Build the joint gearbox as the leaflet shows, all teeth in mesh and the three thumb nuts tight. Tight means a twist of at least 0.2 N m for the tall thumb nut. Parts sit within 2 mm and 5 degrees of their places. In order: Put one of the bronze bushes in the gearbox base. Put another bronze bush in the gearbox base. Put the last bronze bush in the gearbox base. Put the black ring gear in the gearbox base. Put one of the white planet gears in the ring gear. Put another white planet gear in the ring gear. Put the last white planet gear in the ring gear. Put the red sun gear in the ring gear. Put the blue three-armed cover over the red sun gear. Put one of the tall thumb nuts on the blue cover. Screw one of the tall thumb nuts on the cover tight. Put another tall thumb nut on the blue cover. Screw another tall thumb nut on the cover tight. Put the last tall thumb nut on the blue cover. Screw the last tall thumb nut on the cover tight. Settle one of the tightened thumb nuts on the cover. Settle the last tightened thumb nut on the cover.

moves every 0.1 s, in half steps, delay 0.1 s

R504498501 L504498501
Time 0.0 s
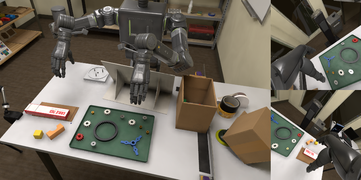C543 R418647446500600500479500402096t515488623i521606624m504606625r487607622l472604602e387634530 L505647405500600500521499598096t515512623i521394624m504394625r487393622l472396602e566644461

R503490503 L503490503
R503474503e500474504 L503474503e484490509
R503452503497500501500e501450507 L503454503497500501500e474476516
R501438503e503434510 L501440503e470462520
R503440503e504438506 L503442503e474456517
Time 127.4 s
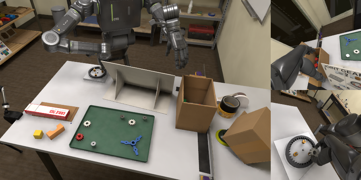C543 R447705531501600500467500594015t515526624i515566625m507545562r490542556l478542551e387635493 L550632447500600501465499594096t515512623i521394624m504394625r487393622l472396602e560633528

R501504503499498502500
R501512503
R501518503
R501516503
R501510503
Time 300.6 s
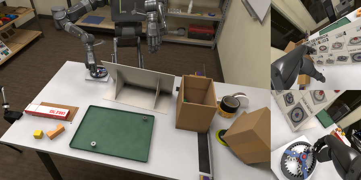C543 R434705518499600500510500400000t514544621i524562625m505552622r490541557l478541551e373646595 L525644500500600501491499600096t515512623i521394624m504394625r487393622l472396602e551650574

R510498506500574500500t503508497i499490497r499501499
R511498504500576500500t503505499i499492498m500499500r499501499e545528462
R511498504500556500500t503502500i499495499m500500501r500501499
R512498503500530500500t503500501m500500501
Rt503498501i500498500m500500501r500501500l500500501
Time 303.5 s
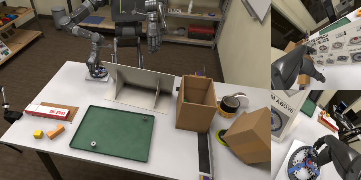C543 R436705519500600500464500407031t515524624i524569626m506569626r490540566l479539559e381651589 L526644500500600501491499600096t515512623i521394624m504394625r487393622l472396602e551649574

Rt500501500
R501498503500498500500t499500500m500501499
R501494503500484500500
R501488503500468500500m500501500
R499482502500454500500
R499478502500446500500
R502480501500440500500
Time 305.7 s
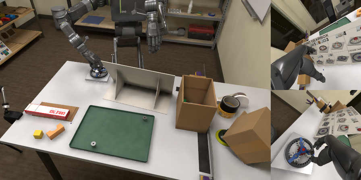C543 R438698518500600500598500478031t515524624i524569626m506570625r490540566l479539559e378643588 L526644500500600501491499600096t515512623i521394624m504394625r487393622l472396602e551649574

R506500502500446500500
R504500501500446500500
R504498501500448500500e539496462
R504498501500450500500
R504500501499450502500
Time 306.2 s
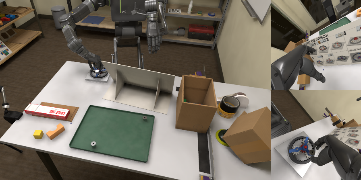C543 R438699518501600500597499522031t515524624i524569626m506570625r490540566l479539559e387643579 L526644500500600501491499600096t515512623i521394624m504394625r487393622l472396602e551650574

R504502501499452502500
R501502503499460502500
R501504503500470500500
R501502503500482500500
hold
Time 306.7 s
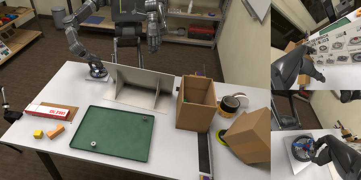C543 R439700518501600500585499553031t515524624i524569626m506570625r490540566l479539559e394643574 L526644500500600501491499600096t515512623i521394624m504394625r487393622l472396602e551650574

hold
hold
R503504503500498500500
R505512504
R505518504
R503520503499500502500
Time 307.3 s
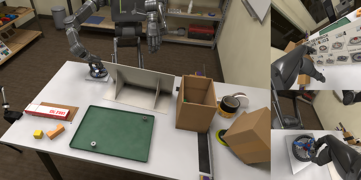C543 R439702518501600500583499555031t515524624i524569626m506570625r490540566l479539559e395644573 L526644500500600501491499600096t515512623i521394624m504394625r487393622l472396602e551650574

R503516503
R503512503
hold
hold
hold
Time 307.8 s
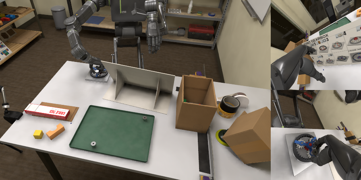C543 R439705519500600500583500555031t515524624i524569626m506570625r490540566l479539559e396646573 L526644500500600501491499600096t515512623i521394624m504394625r487393622l472396602e551650574

hold
hold
hold
R502496501
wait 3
R502498501500502500500t500505500i500494500m500495500
R502498501500506500500
R500498500500514500500t500505500i500493500m500495500
R499496502500524500500t500501500m500495500
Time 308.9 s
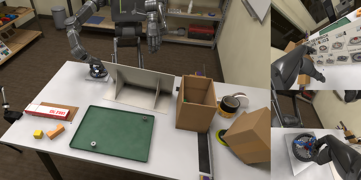C543 R439705518500600500585500552022t515528624i524564626m506565625r490540566l479539559e395646574 L526644500500600501491499600096t515512623i521394624m504394625r487393622l472396602e551650574

R501496503500536500500t501508498i499495498m500496498
R501498503500544500500t502518494i498491496m499493496r500500497l500500498
R501498503500548500500t503520493i498490496m499493496l501500497
R501496503500550500500t503519494i499490497r500500497
R504496501500542500500t505520493i499488496m500492497r500500497l501501497
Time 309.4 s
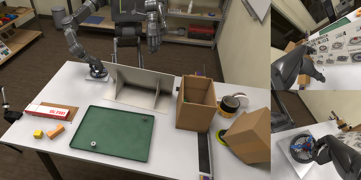C543 R439705518500600500598500520016t512531623i524562625m506562624r490540563l479539557e387647580 L525644500500600501491499600096t515512623i521394624m504394625r487393622l472396602e551650574

R504496501t506522493i498488496m500491497r500500497
R504496501498508499500t508521493r500500497l500500498
Rt508520494i497490497m500492497r500500497l500500498
Rt509518494i498492497m500493497l500500498
R502496501500502500500t509520493i498490497m500492497r500501498l500501498
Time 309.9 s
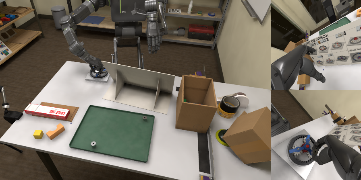C543 R439705518500600500600500510015t511531624i524560625m506562624r491540558l479540553e384647583 L526644500500600501491499600096t515512623i521394624m504394625r487393622l472396602e551650574

R502496501500506500500t510531487i497485494m499487494
R502496501500516500500t510534484i496483493m499485493r499501499
R503496503500546500500t511536484i496481493m499483493r499501499l500501499
R503496503500576500500i496481492e452488545
R503496503498592499500m499485493r500502499e446480549
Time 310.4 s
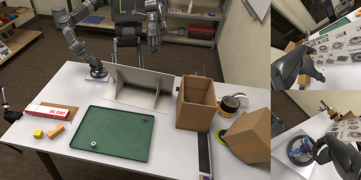C543 R439705518500600500599500484013t508532623i526559625m506561624r490541557l479542551e379647587 L526644500500600501491499600096t515512623i521394624m504394625r487393622l472396602e551650574

R503498503497592501500t515531486i495483493m499486493e455480542
R503498508500590500500t517528489i495484494m500489495e470498537
R505498509500590500500t518525490i495485494m501493497e484522535
R507496509500574500500t519522492m500495498e496534526
R502496505500472500500t519519493i498485495m500498500e504494489
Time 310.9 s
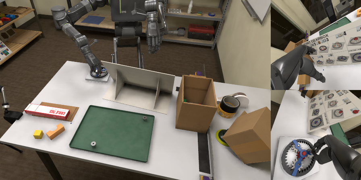C543 R438705518500600500564500423000t511541621i522559625m506552621r490543556l479542551e373647596 L525644500500600501491499600096t515512623i521394624m504394625r487393622l472396602e551650574

Rt506515495i499487496m500497500
Rt502511496m500496499
R501496503498478499500i498487496
Rt500506497i498488496m500495498
hold
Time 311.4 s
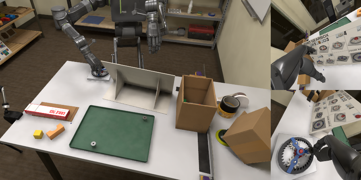C543 R439704517500600499580499441000t517550619i523555625m506552622r490543556l479542551e373645593 L526644500500600501491499600096t515512623i521394624m504394625r487393622l472396602e551650574

R501498503500500500500t500503499i499490496m500496499
R501498503t500504499
hold
Rt500505498i498490497
Rm499496498
R497498507502496501500t500502499i498493497m499498499r500500501l500500501
